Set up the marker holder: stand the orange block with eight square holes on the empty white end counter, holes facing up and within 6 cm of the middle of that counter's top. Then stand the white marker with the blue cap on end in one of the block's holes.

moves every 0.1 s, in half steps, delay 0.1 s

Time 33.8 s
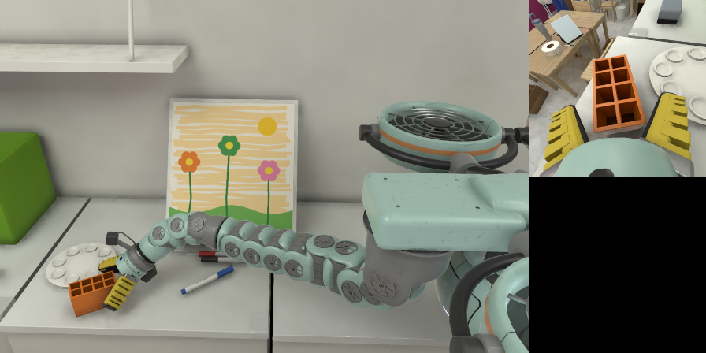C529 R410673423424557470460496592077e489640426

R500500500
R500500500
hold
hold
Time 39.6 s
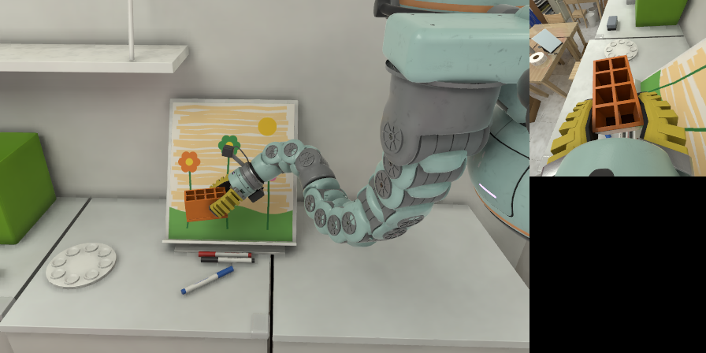C529 R478636459418557493489495599050e540620428

R609522519498516501500
R609522519500518500500e577524483
R610522514500518500500e591522481
R610518511500518500500e596516478
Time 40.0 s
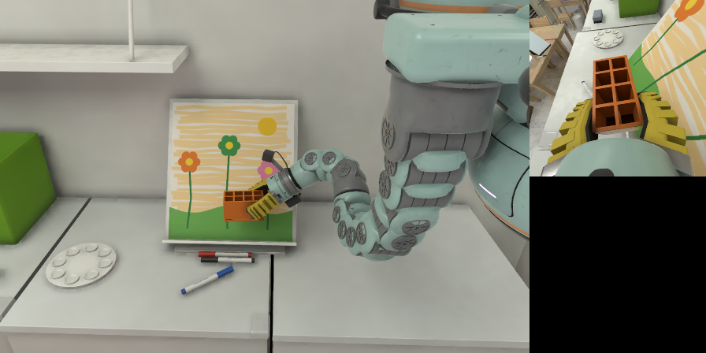C529 R500641463418557504501496600050e556626424

R611518508500520500500e597510472
R611520506498522501500e586510467
R613518505498522501500e574508463
R613516500500522500500e565508460
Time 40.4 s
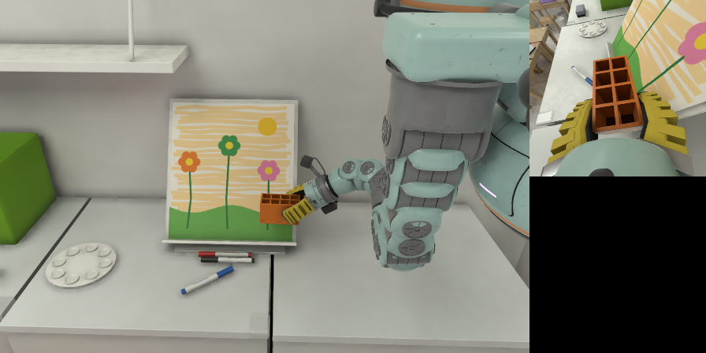C529 R523645465419557516516496599050e573628417

R612516498500524500500e561506458
R612520496500526500500
R611520494500528500500e558500450
R610522490500532500500e559496444
